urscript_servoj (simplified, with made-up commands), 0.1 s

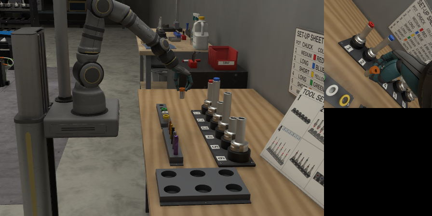R joints -22 4 -1 125 -36 18 50, 457 138 172, 0 1 -100, 100 6 0, 21, tips 13 21 105, 20 54 105, 5 55 105. Torso joints 573. Base. Camera 211 -1543 616, 9 95 -30, 100 -9 2
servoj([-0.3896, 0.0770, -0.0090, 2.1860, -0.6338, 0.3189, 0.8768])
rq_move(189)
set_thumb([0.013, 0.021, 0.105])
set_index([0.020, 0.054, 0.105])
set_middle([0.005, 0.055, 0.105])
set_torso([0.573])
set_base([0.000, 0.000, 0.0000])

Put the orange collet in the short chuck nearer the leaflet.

servoj([-0.2108, 0.0715, -0.0144, 2.1267, -0.2699, 0.3135, 0.3627])
rq_move(236)
set_thumb([0.014, 0.033, 0.102])
set_index([0.019, 0.048, 0.103])
set_middle([0.005, 0.050, 0.103])
